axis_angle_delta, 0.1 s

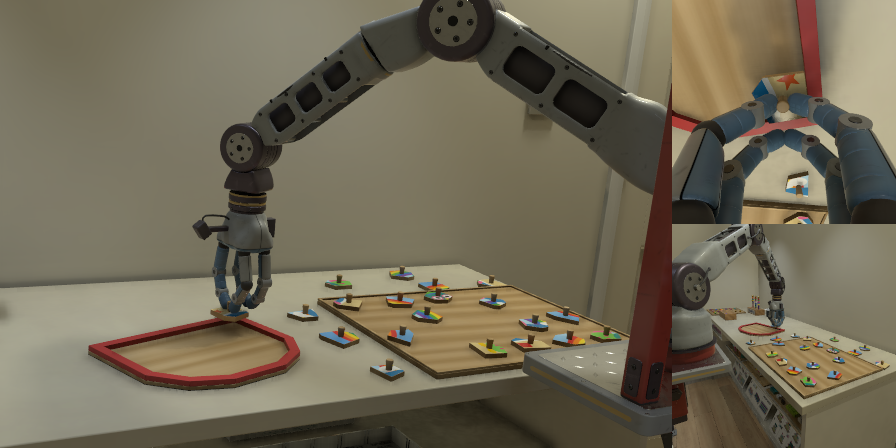R 817 417 54, 0 0 -100, 99 15 0, 6, tips 18 -12 146, 18 10 146, -18 6 145, -18 -6 145. Camera -450 1001 478, 84 -50 -20, -49 -87 9

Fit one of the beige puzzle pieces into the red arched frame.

position: 0.0 0.2 -1.1; gripper: 0.0; thumb: 0.0 1.1 -0.5; index: 0.0 -1.6 -0.7; middle: 0.0 -1.2 -0.6; ring: 0.0 1.2 -0.6
